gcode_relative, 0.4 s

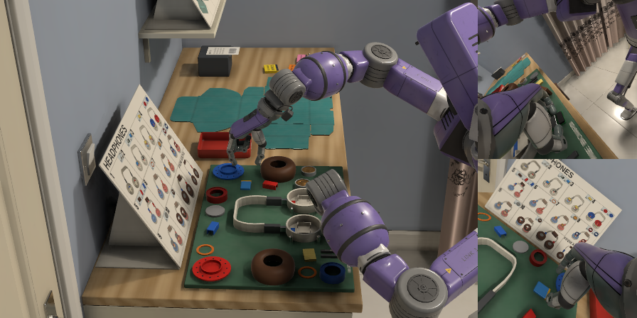R 667 -143 89, 0 0 -100, 100 6 0, 28, tips 15 17 124, 15 76 126, 6 44 74, -10 40 66. L 443 78 8, 0 -1 -100, 17 99 -1, 12, tips 17 -27 106, 17 -66 108, 6 -43 74, -10 -40 66. Base. Camera 537 1467 988, 8 -87 -48, -100 -8 -3

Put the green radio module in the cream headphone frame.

T1 G91 G1 X0.0 Y0.0 Z0.0 A0.0 B0.0 C0.0 S28.0
T2 G91 G1 X-0.1 Y-0.3 Z1.6 A0.0 B0.0 C0.0 S0.0
T2 M100 (thumb) 0.9 -1.9 -0.4
T2 M100 (index) 0.5 2.5 -1.1
T2 M100 (middle) 0.1 0.0 -3.4
T2 M100 (ring) 0.0 -0.1 -3.4
